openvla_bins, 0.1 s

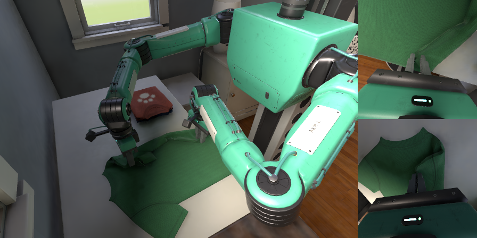R -168 148 716, 9 84 54, -49 -43 76, 4. L 86 76 822, 0 74 68, -62 -53 58, 16. Base. Camera 628, 0 -74 -67

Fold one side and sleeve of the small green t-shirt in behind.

128 128 128 128 128 128 12 128 128 128 128 128 128 18 128 128 128
